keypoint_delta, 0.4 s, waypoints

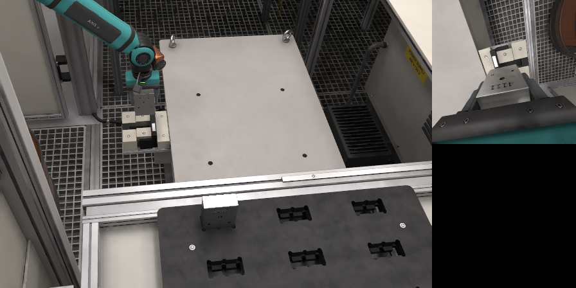R -182 1201 1202, 0 100 0, -99 0 -15, 72. Camera 1795, 5 76 64, 100 -6 0

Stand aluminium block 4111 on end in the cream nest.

R472543503489501498509501501
